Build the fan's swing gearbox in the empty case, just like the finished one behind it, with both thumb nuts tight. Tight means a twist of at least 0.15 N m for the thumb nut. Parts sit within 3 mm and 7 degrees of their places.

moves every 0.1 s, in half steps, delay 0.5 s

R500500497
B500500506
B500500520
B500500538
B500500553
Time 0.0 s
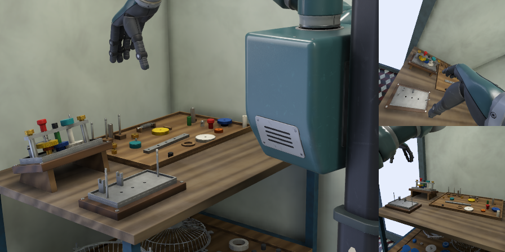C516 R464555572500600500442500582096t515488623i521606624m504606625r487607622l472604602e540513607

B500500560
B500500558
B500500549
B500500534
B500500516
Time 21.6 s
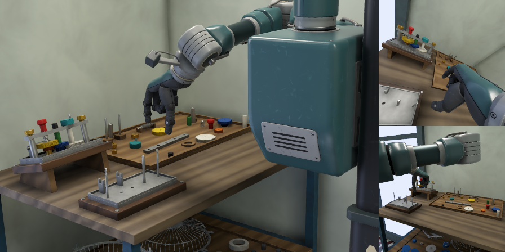C516 R477596600486599501446492584047t515504624i515590625m507543574r490541566l479539559e557542633

R536508580498526506500
R536506577497528503500
R534508579497528503500
R536508580498528506500
R537508579498528506500
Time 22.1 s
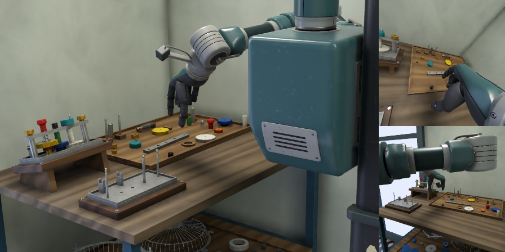C516 R487598623482598502470493595047t515504624i515590625m507543574r490541566l479539559e576546635

R537508579498526506500
R534512579497524503500
R533518575497522503500
R523534552500514503500
R514548529501506501500
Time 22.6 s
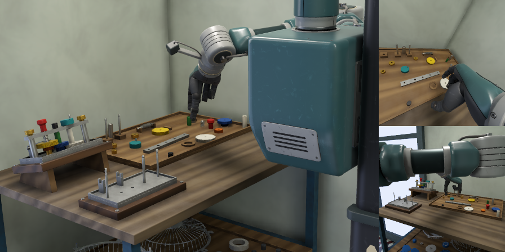C516 R497601645478598504496495600047t515504624i515590625m507543574r490541566l479539559e589548634

R505552510e499508501
R500548500
R498536496
R500524497
R500510497
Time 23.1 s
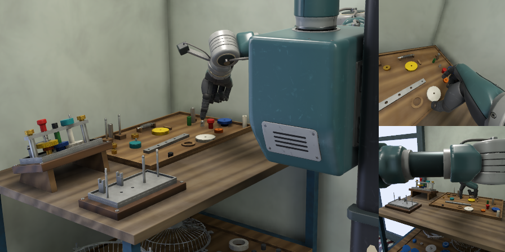C516 R505607664476597505514498599047t515504624i515590625m507543574r490541566l479539559e596551632

hold
hold
hold
hold
hold
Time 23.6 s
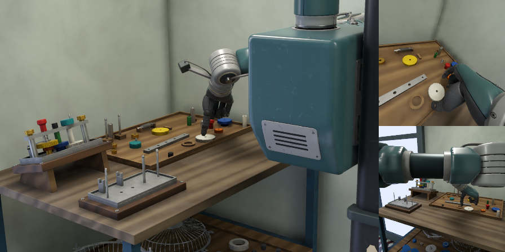C516 R505618665476597506514498599047t515504624i515590625m507543574r490541566l479539559e594554633

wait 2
Rt500504500i500498500
R499504499t500508500i500493500m500500498r500500498l500500499
R499508499t500503500i500498500m499500500r500499500l500500501
R499510499t500499500l500500501
R499508499m500500501r500500501l500500501
R500508497
R501508499
R501506499
R500506497
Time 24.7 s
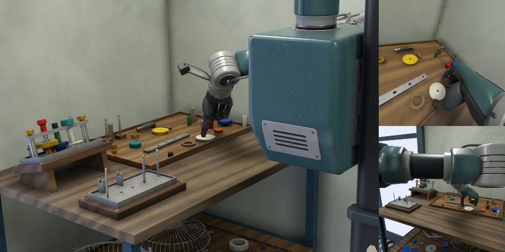C516 R505619665476597506514498599040t515510624i515585625m506543574r490540566l479539559e594554633

R500508497
R500508497
R500506497
R500504497
R500504497
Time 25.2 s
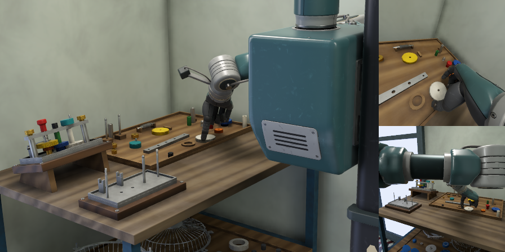C516 R505622665476597506514498599044t515507624i515587625m506543574r490540566l479539560e594555633

R501504499
R501504499
R500498497
R500498497
hold
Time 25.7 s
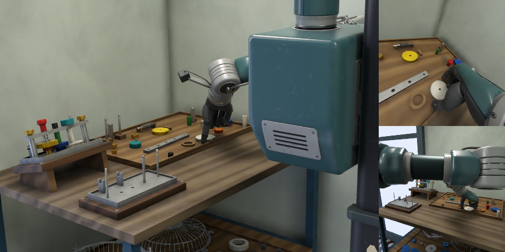C516 R504624665476597506514498599044t515507624i515587625m506543574r490540566l479539560e593555633

hold
hold
hold
R501498496500500500500t500506500i500495500
R501500496497500500500
Ri500495500
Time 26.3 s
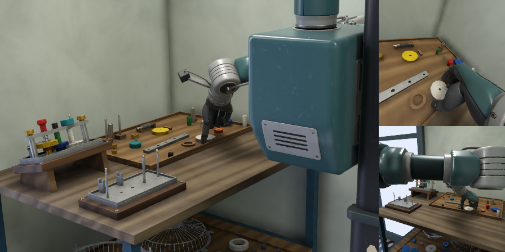C516 R504624665476597506514498599044t515506624i515587625m506543574r490540566l479539560e593556633

Rt500505500i500495500
Ri500495500
Ri500495500
Rt500504500i500495500
Ri500495500
Rt499503500i500497500
R501502499t500508499i501493499m500500498r500500498l500500498
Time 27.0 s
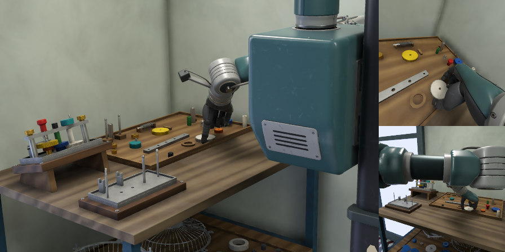C516 R505624665476597504514499599036t515511624i515581625m506543574r490540566l479539560e593556633

Rt500514498i501488498m500500497r500500497l501500497
Rt500515498i501487498m500500497
R500502497t500517498i501486498m500500497r500500497l501501497
Ri501485498m500500497r500500497
Rm500500497l500500498
Ri502485497m500500497r500500497l500500498
hold
R501498499t500515498i502486497m500500497r500501497l500501498
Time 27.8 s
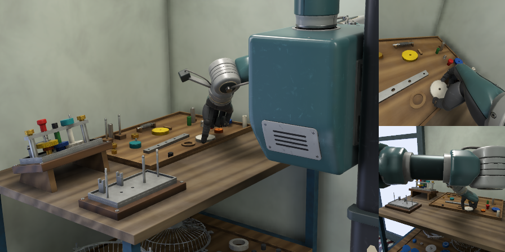C516 R505624665476597504514499599030t516514624i515575625m506543571r490540563l479539557e593556633

R501492499i501487498m500500497r500501497l500501498
R500482497t500514498i501488498m500500497l500501498
R500472497m500501498r500501498l500501498
R501464496500498500500m500501498
R498458493r499501499
R493456483500490500500
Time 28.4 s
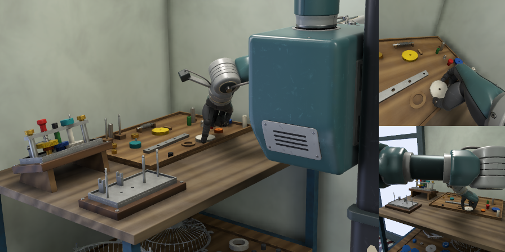C516 R505624665476597504514499599030t515514624i515575625m507544567r490540559l479540554e593556633

R487460470500478500500
R479466457500470500500
R476474449500468500500
R473480444500468500500
R475480443500468500500
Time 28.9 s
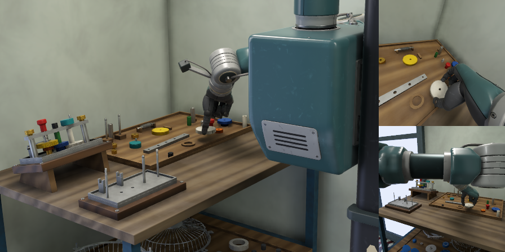C516 R505616665476597504513499599031t515514624i515575625m507545563r490542556l478542551e595554633

R477478442500468500500
R477478442500468500500
R475480441500466500500t502513499i502488498r500501499
R477480442500466500500e500488500
R478480443500468500500
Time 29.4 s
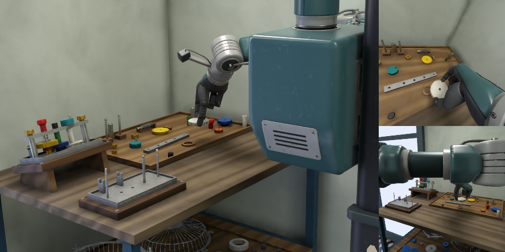C516 R499608654476597498488499599031t515514624i515575625m507545563r490542556l478542551e597552632

R477480445500468500500
R477482445499468501500
R474482445499468501500
R474482445500468500500
R475484443500466500500
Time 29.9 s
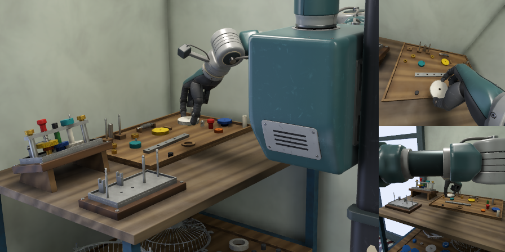C516 R493603638478597491458499591031t515514624i515575626m507545563r490542556l478542551e596550632

R478488440500466500500
R479492439500468500500e479490503
R478494438500468500500
R477496439500468500500
R475498438499468501500
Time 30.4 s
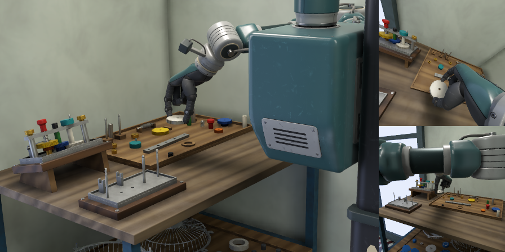C516 R486598624482597484433499574031t516514625i515575626m507545563r490543556l478542551e593548633

R475500438499468499500
R477498439500468500500
R477498439500468500500
R478498438500468500500
R476496436500468500500
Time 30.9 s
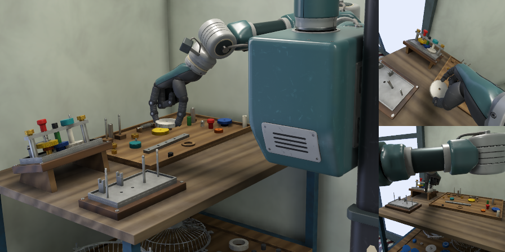C516 R480596608488597480413499549031t516514625i515575626m507545563r490543556l478542551e585546634

R476498436500470500500e453494499
R478498438499472501500
R481502443499480501500
R486510453
R489518467
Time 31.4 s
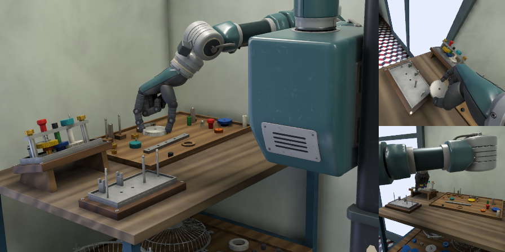C516 R473596591495597477402500521031t516514625i515575626m507545563r490543556l478542551e574546635

R496526483
R500528494500500500500
R503524500
R504514498
R503506497
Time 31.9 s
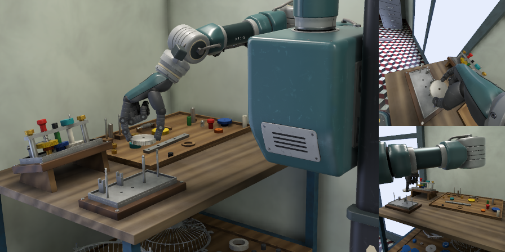C516 R468597576499597476400499501031t516514625i515575626m507545563r490543556l478542551e562546634

hold
hold
hold
hold
R500500500
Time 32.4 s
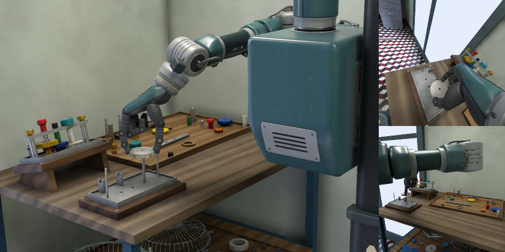C516 R468603575499597476400499501031t516514625i515575626m507545563r490543556l478542551e560549634

R501502501
hold
R501504499
R500506497
R500506497
R501506496
R501508496
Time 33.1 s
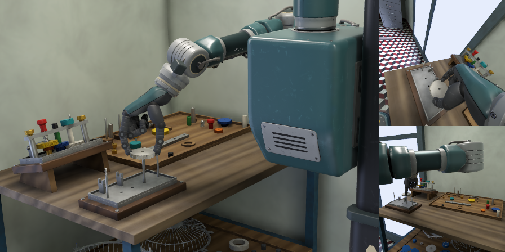C516 R468604575499597476400500501031t516514625i515575626m507545563r490543556l478542551e560549634

R500510497
R500510497500502500500
R500510497500504500500
R501510499500506500500
R503510497500508500500
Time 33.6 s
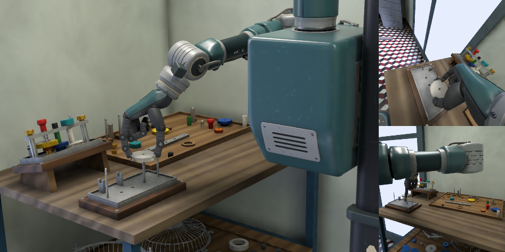C516 R468606575499597476400500501031t516514625i515575626m507545563r490543556l478542551e560550634

R503510497500510500500
R501510499500508500500e500502500
R500512497500508500500
R500512497501508501500
R500512497503508500500
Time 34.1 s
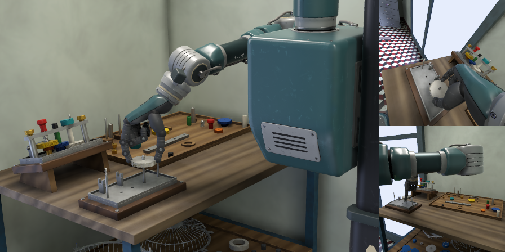C516 R468608575499597475400500504031t516514625i515575626m507545563r490543556l478542551e560552634

R500510497501508499500
R501510496500506500500
R500510497
R501512499
R500512497
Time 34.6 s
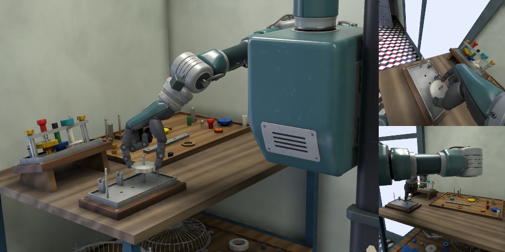C516 R468612575496597476401499512030t516514625i515575626m507545563r490543556l478542551e560554634

R500510497
R500508497
R500510497
R501512496
R501512496
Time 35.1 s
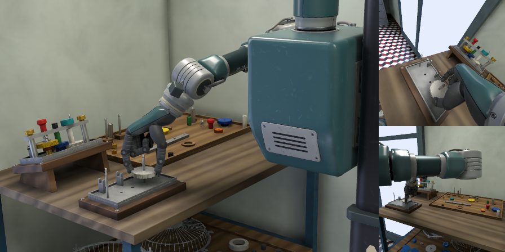C516 R468615575496597476401500516030t516514625i515575626m507545563r490543556l478542551e559556634

R500508497
R500504497
R500504497
R501504496
R503504497
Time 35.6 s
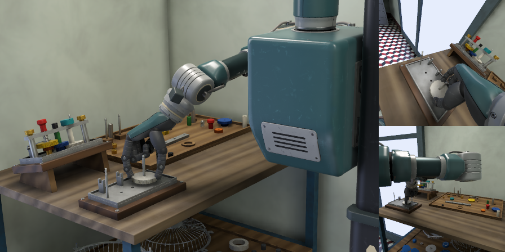C516 R468618575496597476401500516030t516514625i515575626m507545563r490543556l478542551e559558634

R501506499
R500500497
hold
hold
hold
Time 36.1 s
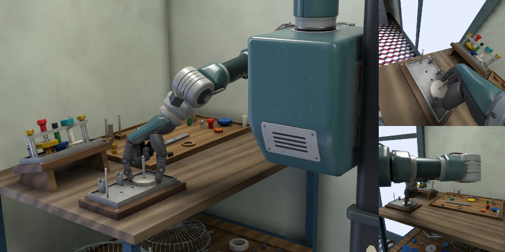C516 R468619575496597476401499516030t516515625i515575626m507545563r490543556l478542551e559559634

hold
hold
Rt500510499i500491499
Rt500504500i500496500
Rt500499500i500501500
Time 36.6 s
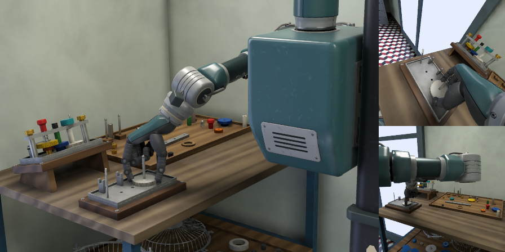C516 R468619575496597476401500516030t516515625i515575626m507545563r490543556l478542551e559559634

R501500499
Rt500498500i500502500
Rt500498500i500502500
Rt500495500i500506500m500500501r500500501l500500501
Rt499492500i500508500m500499506r500500503l500498504
Rt499492500m500498507r500497505l500499503
Rt499494499m500498507r500498506l501498505
R500498497m500500506r500499503l500500503
R500490497t499497499r500500502l500500503
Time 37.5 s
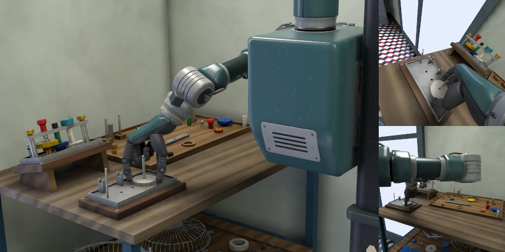C516 R468619575496597476401499516034t516512625i515578626m507545563r490543556l478542551e559559634

R500482497m500501503r500500502l500500502
R499472499t500501500r500499503
R499462499t500504501r500500502l501500501
R499450499r500500502l501500501
R498440496
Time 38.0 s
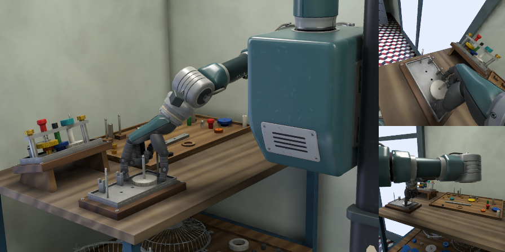C516 R468619575496597476401500516044t515505624i515586626m507542571r490540562l478540556e559559634

R500442494t500502500
R500454494r500500501l500499501
R498472496
hold
hold
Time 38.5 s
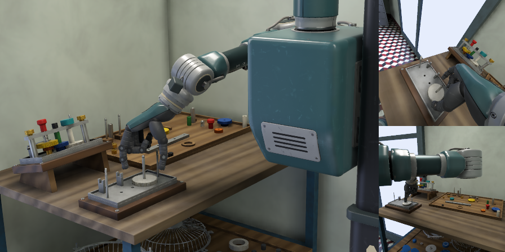C516 R468611575496597476401499516044t515506624i515586626m507543574r490540565l479540558e559554634

hold
hold
hold
R500502497
hold
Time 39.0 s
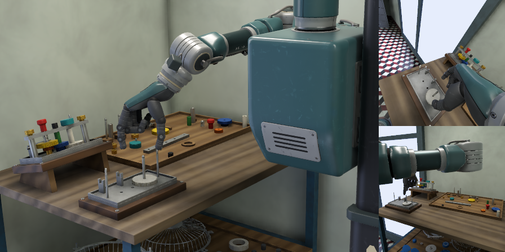C516 R467601575496597476401499516042t515508625i515586626m506543574r490540566l479539560e559549634

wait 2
R503496508501502499500t500504500i500497500
R504494522503506500500t500509500i500491500
R504490535504508501500t500511500i500490500
R503486545506510500500t500510500i500489500
R502484561507512498500t500509500i500493500e530484502
R500482572507516498500t500507500i500494500
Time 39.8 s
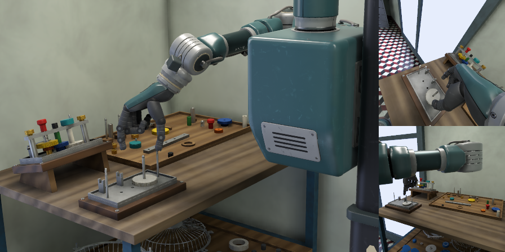C516 R467601575496597476401500516042t515508624i515586626m506543574r490540566l479539560e559549634

R499482579508518499500t500503500i500495500
R495482581508518499500i500496499
R487486584510518498500t501505499i501492499m500500499r500500499l500500499
R480492583510518498500t500501500i500499500m500500501r500501500l501500500
R474498581510518498500r500501500
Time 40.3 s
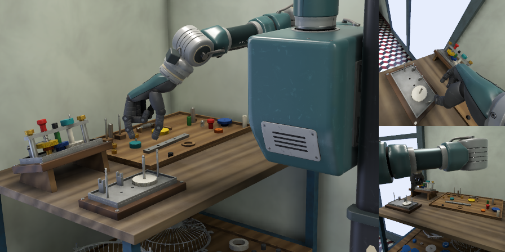C516 R468598589494598481403499525021t515522625i515573626m507543574r490540566l479539560e565547635

R471500578510518501500m500500501r500500501
R471500575510518501500e480494498
R469498574510518498500
R468498576510520498500
R466504577511520499500
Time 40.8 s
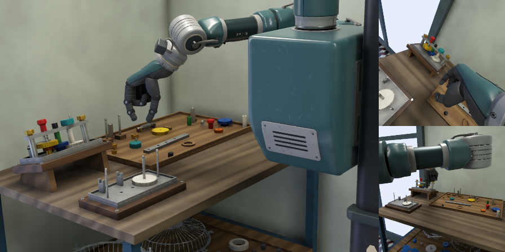C516 R465595612493599490409498541014t515526624i516566625m507543574r490540566l479539559e570545635

R465504576510518501500
R463502574510516501500
R459504570507512501500
R454508566504508501500
R450512563
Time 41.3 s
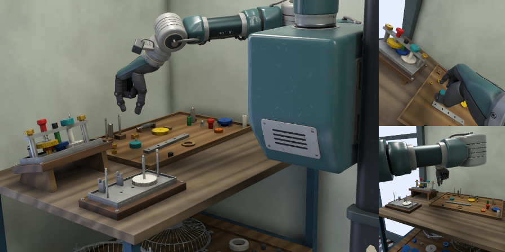C516 R456595635494600499417495556016t515525625i515568626m507543575r490540566l479539560e563544634

R450518557
R459526546
R469536534
R481542518
R492546503
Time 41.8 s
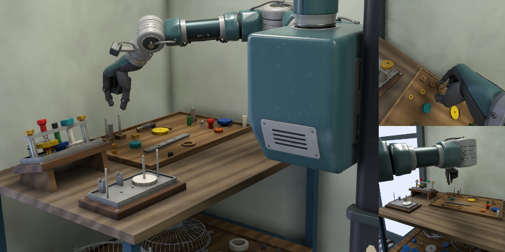C516 R445597655494600505424492565016t515525625i515568626m507543575r490540566l479539560e552545632

R500540497
R503532497
R501522496
R498516496
R500508497
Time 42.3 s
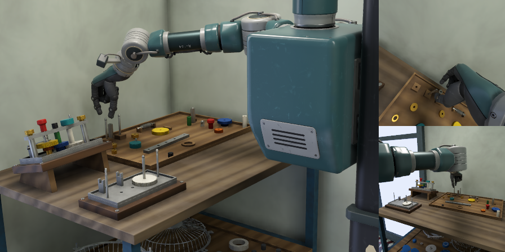C516 R436607666494600505424492565016t515525625i515568626m507543575r490540566l479539560e540551629

R501502499501500499500
R503498497
hold
Rt500504500i500496500
R503498497t500506500i500494500
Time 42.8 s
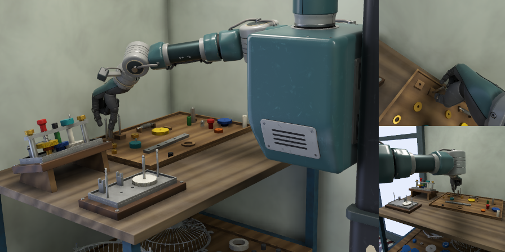C516 R436614665494600505424492565016t515525625i515568626m507543575r490540566l479539560e539555628

R505498497t500506500i500494500
Rt500505500i500494500
Rt500505500i500494500
R500498494t500505500i501494500
Rt500505500i501493500
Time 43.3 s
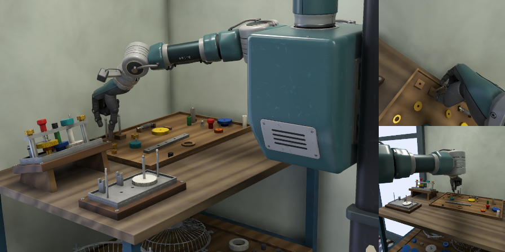C516 R437614665494600506424492565013t515527625i515567626m507543575r490540566l479539560e539555628

R501498496t500505500i501493500
Rt500505499i501494499
Rt500502499
Rt501507497i501493497m500500498r500500498l500500499
Rt501512496i501493497m500500497r500500497l500500497
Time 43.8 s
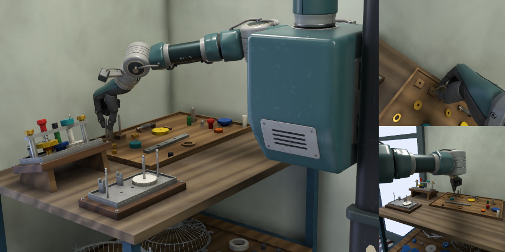C516 R437614665494600506424492565001t515535625i516557626m507543575r490540566l479539560e539555628

Rt502514496m500500497
Rt502513496i501495498m500500497r500500497l501500497
Rt502511497m500500497r500500497l501501497
hold
Rm500500497r500500497l500500498
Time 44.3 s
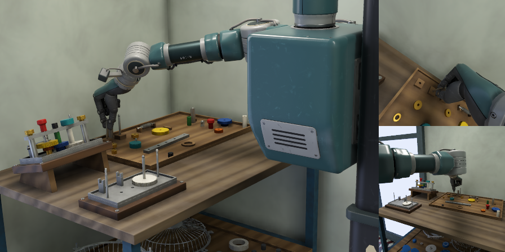C516 R437614665494600506424492565000t515535625i517551625m507543574r490540566l479539559e540555628

Rm500500497r500500497l500500498
hold
Rt502512496m500500497r500501497l500501498
R501496496
hold
Rm500501498r500501499l500501499
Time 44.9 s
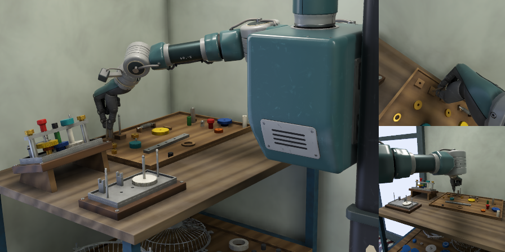C516 R437614665494600506424492565000t515535625i517550625m507543569r490540561l479540555e539555628

hold
hold
R501494499i500496498m500501499r499501499l500501499
R501486499
R501478499
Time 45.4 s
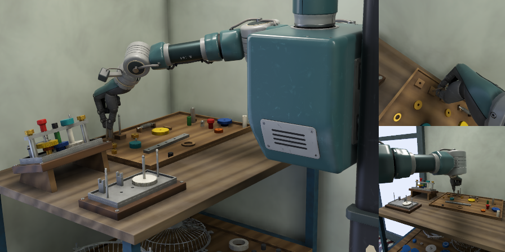C516 R437614665494600506424492565000t515535625i517550625m507544565r490541557l479540552e540555628

R500474497
R500468497
R498462496
R502454491
R506450484
R515450471
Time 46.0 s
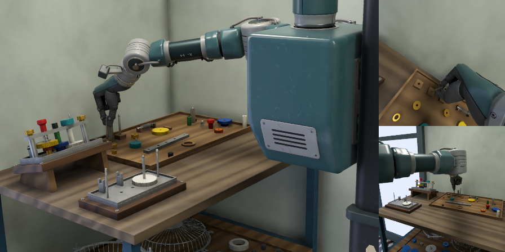C516 R437611665494600506424492565000t515535625i517551625m507545563r490542556l478542551e540554629

R523458456
R530470441
R536480433t503513496i501495498r500501500
R537486431
R537490434
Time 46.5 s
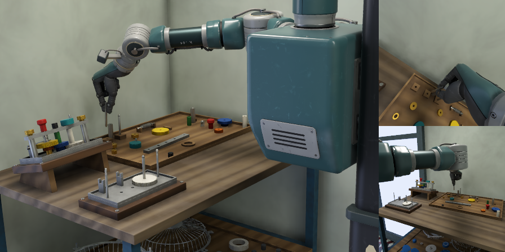C516 R438601664494600506424492565000t515535625i517551625m507545563r490542556l478542551e541549629

R537490431
R539488425
R541486424
R539486423
R536488423
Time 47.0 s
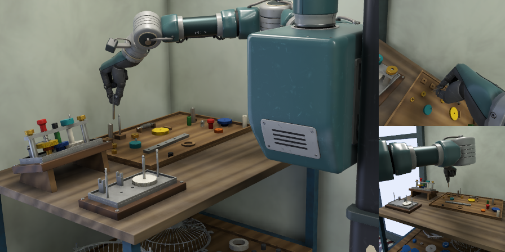C516 R446593649494600506424491565000t516535625i517550625m507545563r490543556l478542550e551544632

R532490422
R524492422
R512492420e481484494
R501494418
R495496418
